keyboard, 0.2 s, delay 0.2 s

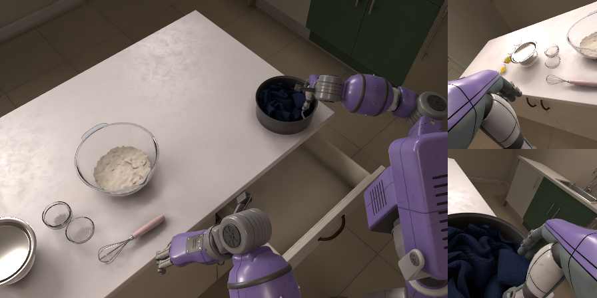R 277 1065 941, -16 98 10, 23 -6 97, 55, tips 15 12 124, 23 81 125, 6 82 125, -10 40 66. L -65 870 317, 0 100 0, 100 0 -5, 96, tips 15 12 123, 21 -106 124, 4 -106 125, -13 -107 122. Camera 2047, 0 82 57, 100 0 0

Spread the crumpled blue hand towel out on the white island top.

R> f1 s1 thumb 0 2 0 index 0 -2 0
